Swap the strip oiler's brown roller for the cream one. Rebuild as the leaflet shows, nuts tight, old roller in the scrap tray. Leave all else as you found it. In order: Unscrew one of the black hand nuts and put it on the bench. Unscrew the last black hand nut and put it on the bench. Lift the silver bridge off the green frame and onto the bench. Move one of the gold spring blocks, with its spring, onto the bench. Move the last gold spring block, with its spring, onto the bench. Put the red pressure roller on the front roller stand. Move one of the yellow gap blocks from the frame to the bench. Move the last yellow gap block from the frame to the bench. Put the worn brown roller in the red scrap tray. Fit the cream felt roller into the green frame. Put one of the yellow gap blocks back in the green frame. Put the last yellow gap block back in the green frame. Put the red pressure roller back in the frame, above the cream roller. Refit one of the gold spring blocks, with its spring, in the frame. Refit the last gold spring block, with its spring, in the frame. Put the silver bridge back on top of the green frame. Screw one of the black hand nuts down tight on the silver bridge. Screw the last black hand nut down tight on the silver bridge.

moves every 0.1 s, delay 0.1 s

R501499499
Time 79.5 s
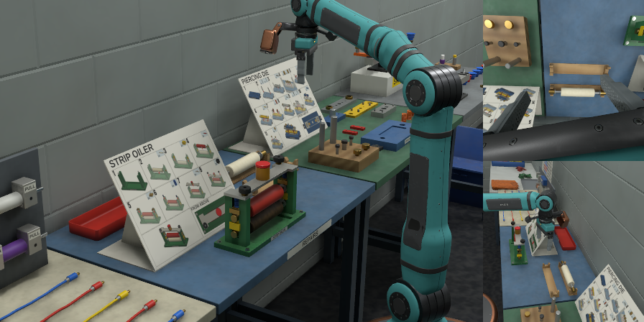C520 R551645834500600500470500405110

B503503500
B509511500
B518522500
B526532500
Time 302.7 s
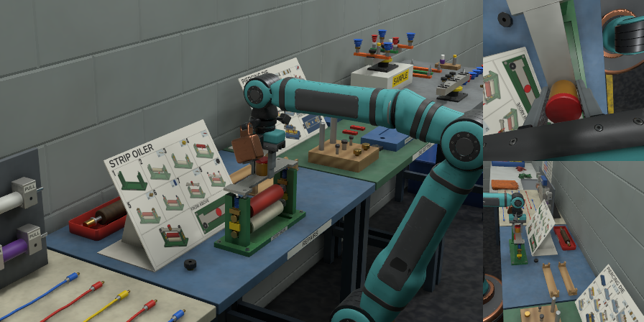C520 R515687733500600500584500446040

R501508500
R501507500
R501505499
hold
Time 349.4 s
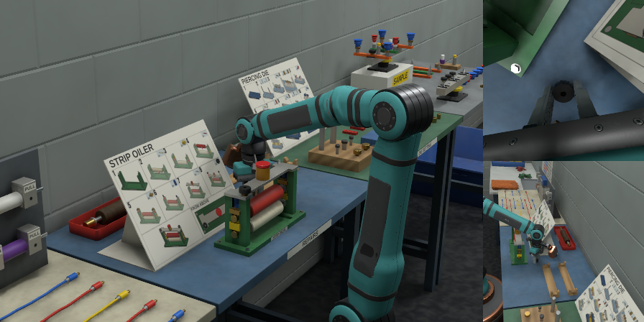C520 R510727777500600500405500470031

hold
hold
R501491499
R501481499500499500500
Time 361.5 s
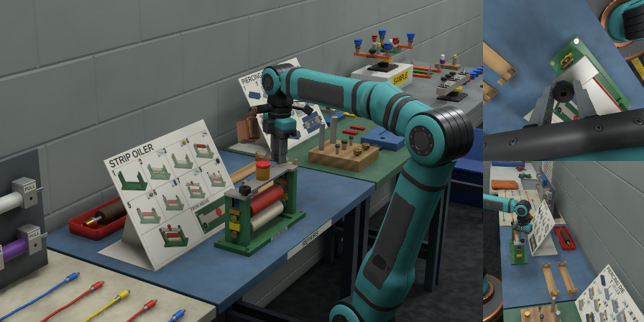C520 R528687762500600500528500404031

R501499500500565500500
R501499500500565500500
R501499500500566500500
R501499500500566500500
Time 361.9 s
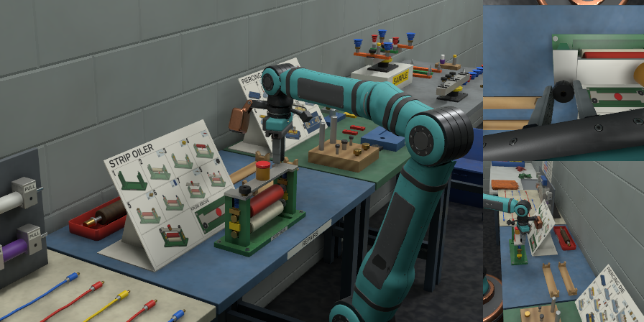C520 R528687762500600500448500415031

R501499500500566500500
R501499499500566500500
R501499499500565500500
R501499499500565500500
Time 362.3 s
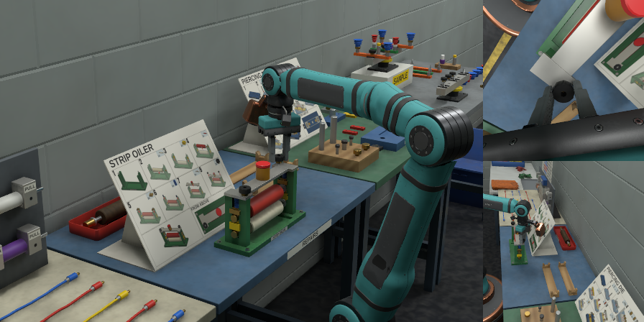C520 R528687762500600500402500481031

R501499499500565500500
R501499499500566500500
R501499499500566500500
R501499500500566500500
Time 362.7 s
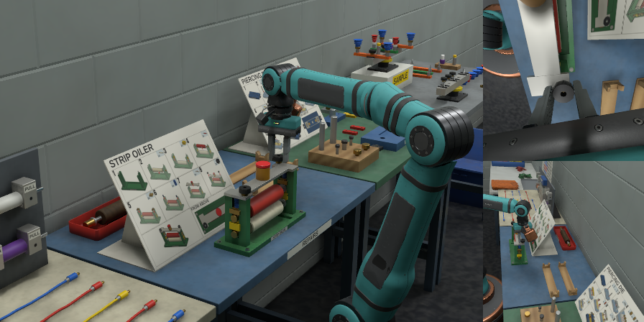C520 R528687762500600500420500560031

R501499500500566500500
R501499500500566500500
R501499500500565500500
R501499500500565500500
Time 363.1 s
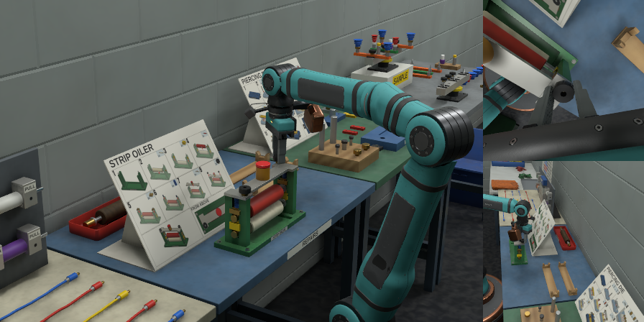C520 R528687762500600500491500600031

R501499500500565500500
R501499500500562500500
R501499500500543500500
R501499500500521500510
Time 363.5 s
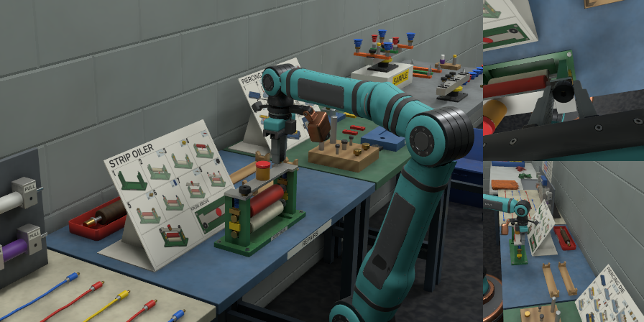C520 R528687762500600500561500580031

hold
hold
hold
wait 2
R501499499500477500500
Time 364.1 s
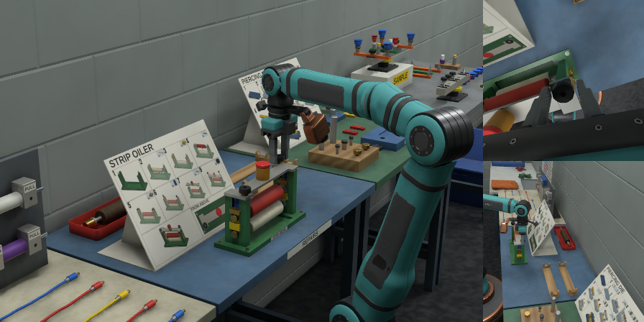C520 R528687762500600500565500576041

R501499499500454500500
R501499500500438500500
R501500500500435500500
R501500500500434500500
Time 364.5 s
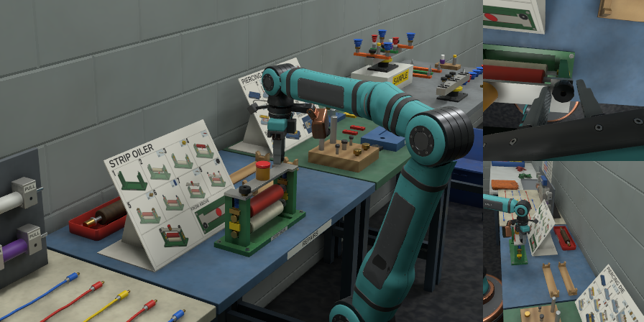C520 R528687762500600500504500600041

R501499499500434500500
R501499499500434500500
R501499499501434501500
R501499500501435501500
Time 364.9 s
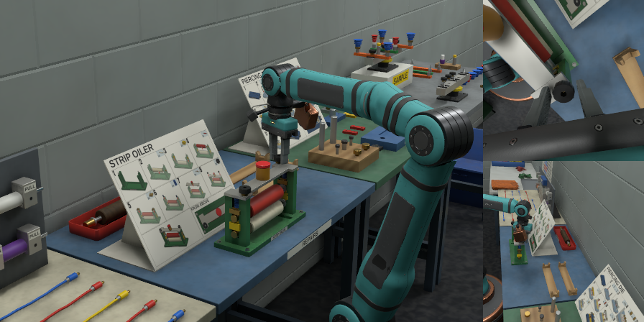C520 R528687762500600500422500562041

R501499500500435501500
R501499500500435500500
R501499500500434500500
R501499499501434500500
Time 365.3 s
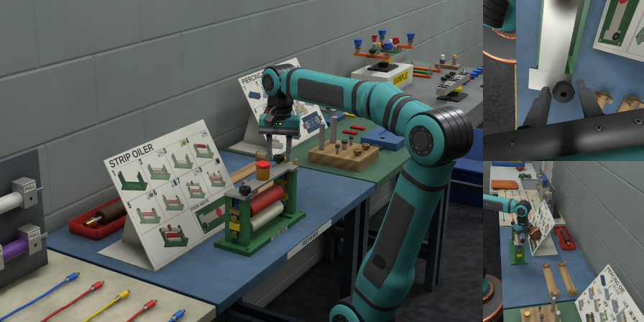C520 R528687762500600500401500484041

R501499499500434501500
R501499499500435501500
R501499500500435500500
R501499500500435500500
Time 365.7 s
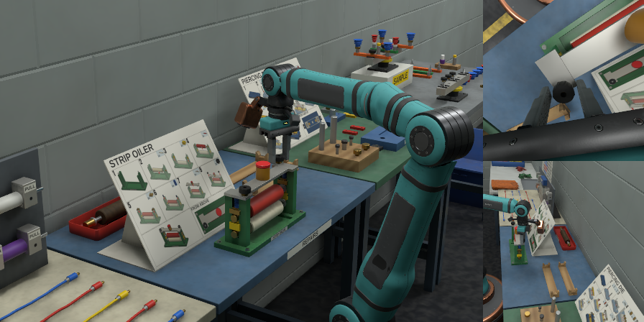C520 R528687762500600500437500422041

R501499500500434500500
R501499500500434500500
R501499500500435500500
R501499500500435500500
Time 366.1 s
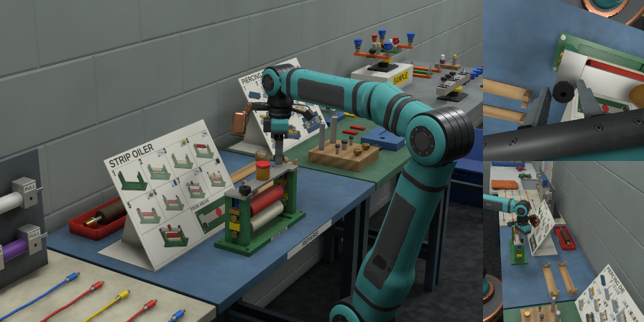C520 R528687762500600501515501401041

R501499500499435500500
R501499500499434500500
R501499500500434500500
R501499499500434500500
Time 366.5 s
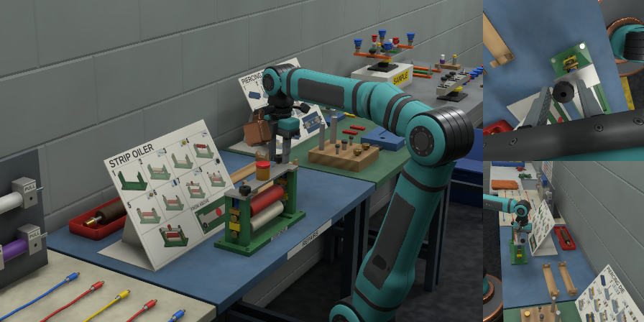C520 R528687762500600500583500445041

R501499499500435500500
R501500500500435499500
R500500500500438499500
R500499500500457499500
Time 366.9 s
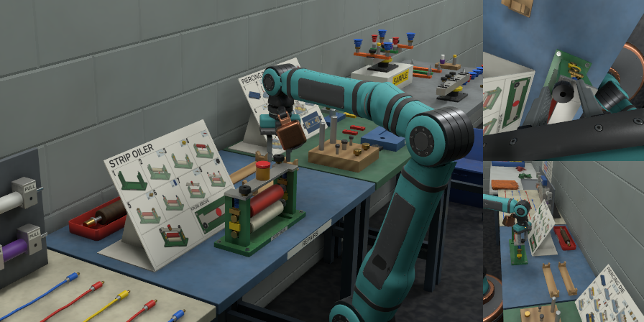C520 R528687762500600500597500523041

hold
R501499500500495500500
R501499499500500500460
hold
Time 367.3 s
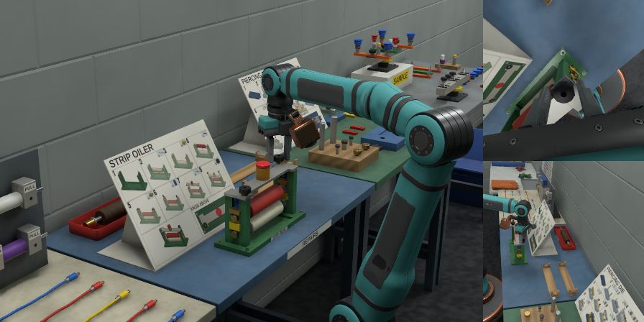C520 R528687762500600500591500540037

hold
hold
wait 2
R501499500500523500500
R501499500500546500500
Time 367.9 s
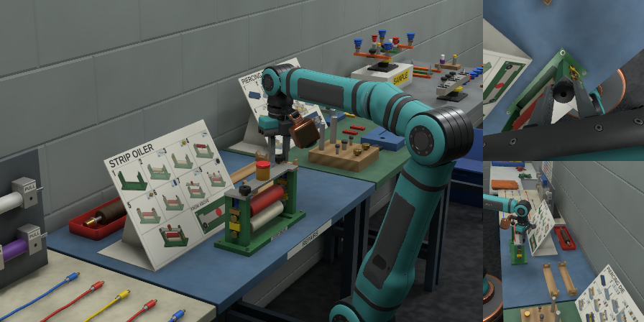C520 R528687762500600500594500534031

R501499499500562500500
R501499499500565500500
R501499499500565500500
R501499499500565500500
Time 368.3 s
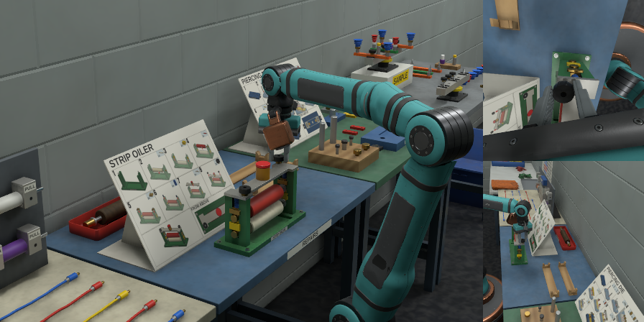C520 R528687762500600500590500456031

R501499499500566500500
R501499500500566500500
R501499500500566500500
R501499500500565500500
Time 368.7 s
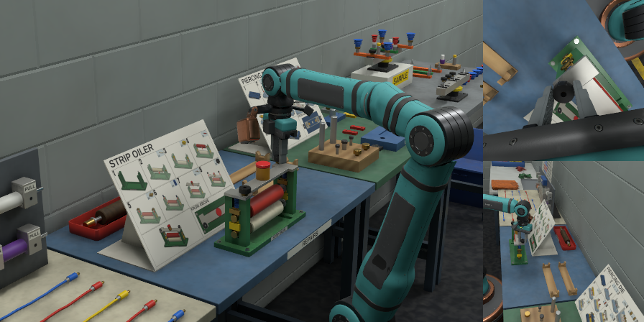C520 R528687762500600500528500404031

R501499500500565500500
R501499500500565500500
R501499500500566500500
R501499500500566500500
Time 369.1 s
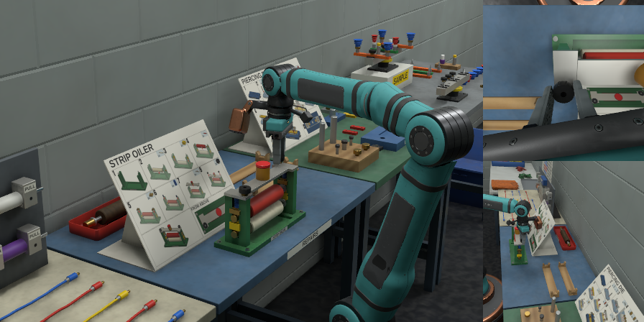C520 R528687762500600500448500415031

R501499500500566500500
R501499500500565500500
R501499500500565500500
R501499500500566500500
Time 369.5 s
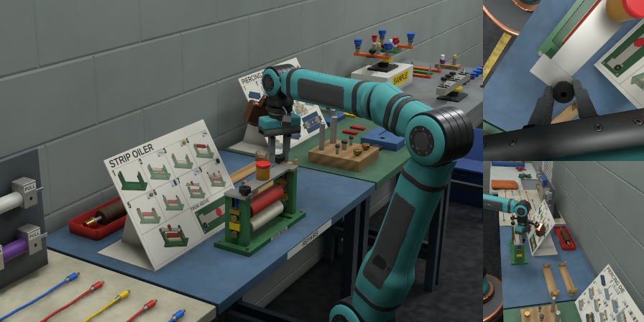C520 R528687762500600500402500481031

R501499500500566500500
R501499500500566500500
R501499500500565500500
R501499500500565500500
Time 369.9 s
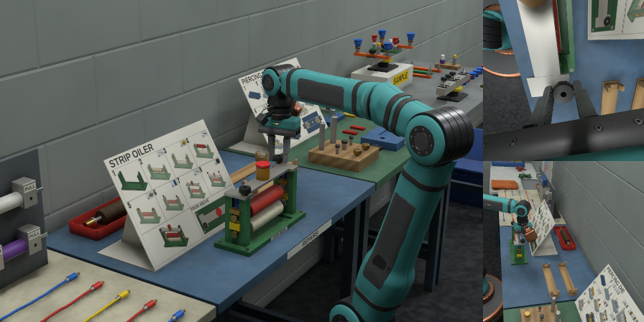C520 R528687762500600500420500560031

R501499500500565500500
R501499500500566500500
R501499500500566500500
R501499500500566500500
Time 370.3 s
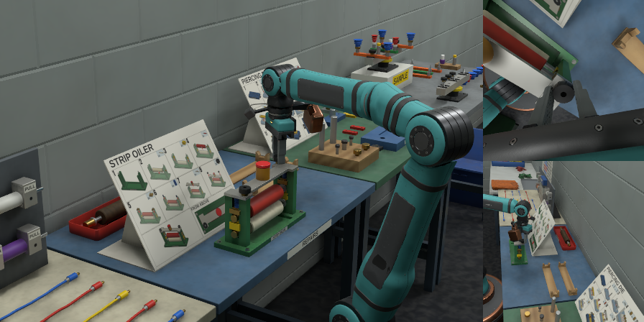C520 R528687762500600500491500600031

R501499500500565500500
R501499500500562500500
R501499500500543500500
R501499500500521500510
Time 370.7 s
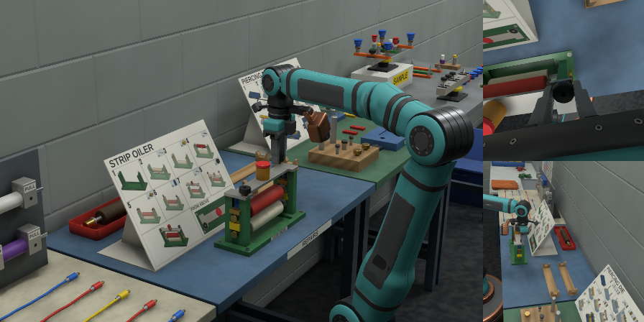C520 R528687762500600500561500579031

R501499500500505500509
hold
hold
hold
hold
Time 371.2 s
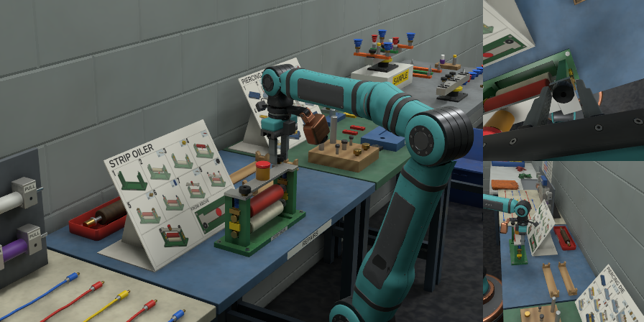C520 R528687762500600500564500577040

R501499499500477500500
R501499499500454500500
R501500499500438500500
R501500500500435500500
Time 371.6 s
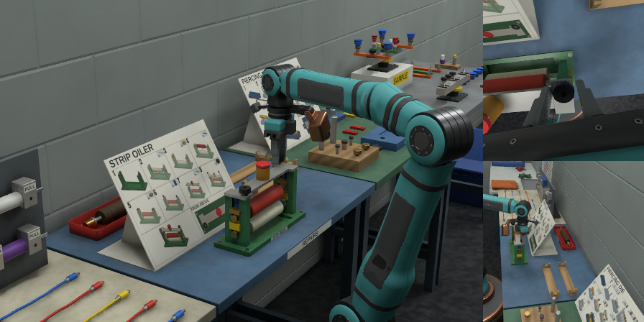C520 R528687762500600500524500597040

R501499500500435500500
R501499500501435500500
R501499499501434501500
R501499499500434501500
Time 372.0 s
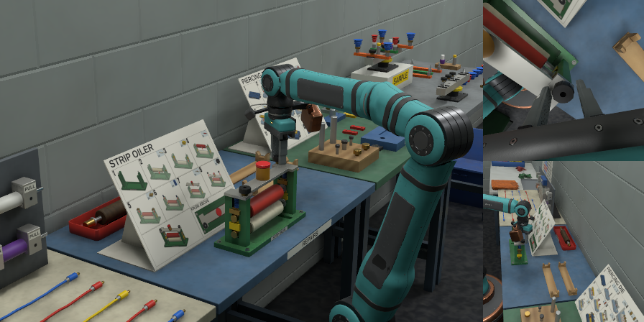C520 R528687762500600500445500583040

R501499499500434500500
R501499500500435500500
R501499500501435500500
R501499500500435501500
